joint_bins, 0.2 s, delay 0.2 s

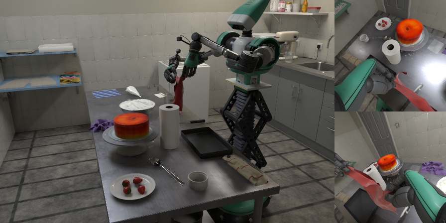R joints 38 56 -42 110 91 -40 39, 478 -75 1143, -15 82 -55, 98 18 0, 0, tips 15 39 125, 20 52 126, 4 50 127, -13 47 122, -28 49 109. L joints 87 41 -69 106 71 -104 124, 487 110 1213, 5 -45 -89, -50 -78 37, 0, tips 15 -42 125, 22 -51 126, 3 -49 126, -13 -47 121, -27 -49 109. Torso joints 399. Base. Camera 1141 1676 1594, -31 -89 -34, -94 33 -1

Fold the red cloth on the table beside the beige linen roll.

140 127 124 133 112 111 138 0 128 128 128 128 128 128 128 128 128 128 128 128 128 128 128 126 129 129 129 129 129 133 1 128 128 128 128 128 128 128 128 128 128 128 128 128 128 128 128 128 128 128
